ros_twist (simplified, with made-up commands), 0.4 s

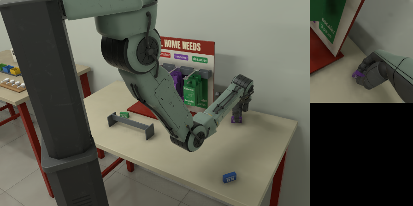R 623 321 786, 0 -1 -100, 62 79 -1, 8, tips 19 43 148, 31 70 150, 8 71 149, -13 49 71. Base. Camera -78 -659 1522, 26 84 -47, 94 -34 -9

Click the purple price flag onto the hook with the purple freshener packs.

twist: {linear: {x: 0.000, y: 0.000, z: 0.046}, angular: {x: 0.00, y: 0.00, z: 0.00}}
gripper: {position: 0.000}
thumb: {thumb_x: 0.000, thumb_y: 0.000, thumb_z: 0.000}
index: {index_x: 0.000, index_y: 0.000, index_z: 0.000}
middle: {middle_x: 0.000, middle_y: 0.000, middle_z: 0.000}
ring: {ring_x: 0.000, ring_y: 0.005, ring_z: -0.008}
cmd_vel: {linear: {x: 0.000, y: 0.000}, angular: {z: 0.000}}
